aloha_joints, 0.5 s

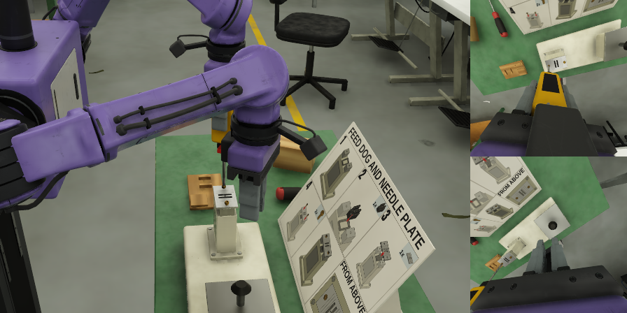R joints 144 61 50 98 74 119 11, 480 -351 321, 0 0 -100, -37 -93 0, 15. L joints 150 -12 47 75 12 -91 57, 442 -84 334, 0 1 -100, -35 -94 -1, 46. Torso joints 728. Base. Camera 424 -1017 812, 4 85 -52, 100 -3 2
[2.622, -0.211, 0.823, 1.317, 0.217, -1.589, 0.996, 0.49, 2.510, 1.072, 0.874, 1.710, 1.293, 2.070, 0.193, 0.16, 0.728, 0.000, 0.000, 0.000]

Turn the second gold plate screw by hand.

[2.620, -0.210, 0.823, 1.312, 0.220, -1.595, 0.995, 0.39, 2.510, 1.072, 0.873, 1.710, 1.293, 2.070, 0.192, 0.16, 0.728, 0.000, 0.000, 0.000]
